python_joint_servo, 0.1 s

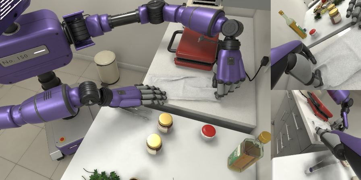R joints 101 -15 -87 67 91 -46 -11, 654 461 861, 12 17 -98, -2 99 17, 52, tips 97 182 131, 47 251 169, 7 268 179, -31 254 170, -70 215 149. L joints 126 74 -112 55 125 -72 -54, 779 909 913, 2 -1 -100, -86 52 -2, 15, tips 30 -52 195, 30 -111 197, 11 -76 123, -18 -72 108, -38 -70 98. Torso joints 265. Camera 1203 285 1754, -59 21 -78, 42 91 -7
right.servo_j([1.769, -0.263, -1.516, 1.175, 1.585, -0.801, -0.192])
right.gripper.move(0.052)
right.move_thumb(0.097, 0.182, 0.131)
right.move_index(0.047, 0.251, 0.169)
right.move_middle(0.007, 0.268, 0.179)
right.move_ring(-0.031, 0.254, 0.170)
right.move_little(-0.070, 0.215, 0.149)
left.servo_j([2.196, 1.287, -1.959, 0.963, 2.176, -1.256, -0.947])
left.gripper.move(0.015)
left.move_thumb(0.030, -0.052, 0.195)
left.move_index(0.030, -0.111, 0.197)
left.move_middle(0.011, -0.076, 0.123)
left.move_ring(-0.018, -0.072, 0.108)
left.move_little(-0.038, -0.070, 0.098)
torso.move(0.265)

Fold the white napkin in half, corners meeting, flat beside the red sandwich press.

right.servo_j([1.772, -0.270, -1.517, 1.164, 1.589, -0.811, -0.194])
right.gripper.move(0.051)
right.move_thumb(0.097, 0.182, 0.130)
right.move_middle(0.008, 0.266, 0.180)
left.servo_j([2.187, 1.280, -1.958, 0.958, 2.179, -1.251, -0.948])
left.gripper.move(0.028)
left.move_thumb(0.028, -0.043, 0.198)
left.move_index(0.028, -0.120, 0.200)
left.move_middle(0.011, -0.075, 0.128)
left.move_ring(-0.018, -0.072, 0.113)
left.move_little(-0.038, -0.069, 0.101)
